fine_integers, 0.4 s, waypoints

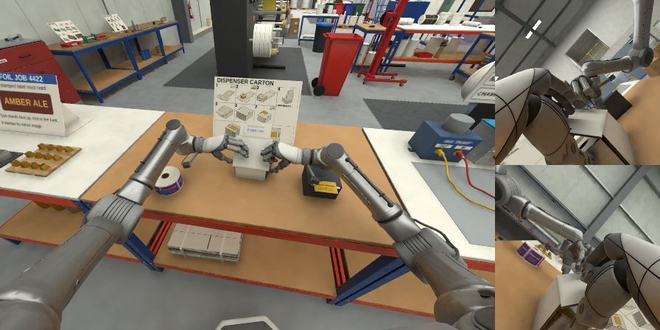R 639 -113 947, 29 67 -68, 15 67 73, 37, tips 9 -7 132, 23 45 69, 7 47 80, -11 43 71. L 675 -29 952, -6 -79 -61, 26 58 -77, 68, tips 11 -2 133, 24 -86 135, 7 -86 135, -7 -84 134. Base. Camera 139 -9 1428, 72 -7 -69, -9 -100 0
63855,-11305,94747,3714,26767,11386,3725,932,-735,13160,2261,4525,6893,674,4694,7988,-1066,4342,7111,67522,-2885,95203,4092,27314,-13585,6753,1070,-218,13347,2440,-8609,13549,673,-8573,13492,-654,-8381,13374,0,0,0

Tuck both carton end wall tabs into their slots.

63938,-10904,94889,3714,26765,11389,3556,987,-567,13240,2263,4526,6884,691,4711,8072,-1066,4340,7052,67512,-2912,95195,4095,27326,-13591,6652,1050,-266,13379,2442,-8648,13560,635,-8505,13562,-650,-8342,13350,3,0,-1
